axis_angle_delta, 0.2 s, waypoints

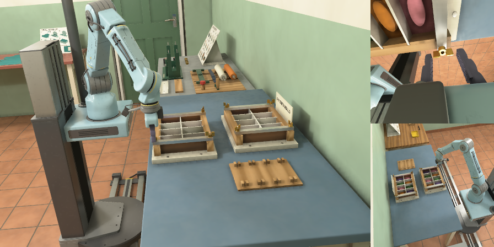R 320 -433 96, 0 0 -100, 7 -100 0, 44. Base. Camera 404 -1569 603, 3 92 -39, 100 -6 -7

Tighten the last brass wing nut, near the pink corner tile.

position: -0.6 -0.6 0.3
base: 0.0 0.0 0.0
